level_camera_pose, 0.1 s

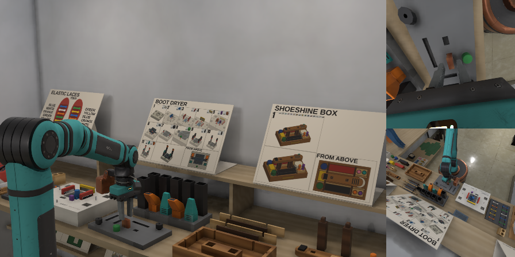R -248 616 1482, -1 100 0, -61 0 -79, 30. Camera 1461, 0 19 98, 100 0 0
R438654621499600500439500421030

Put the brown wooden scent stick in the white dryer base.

R438658620500600500439500421030
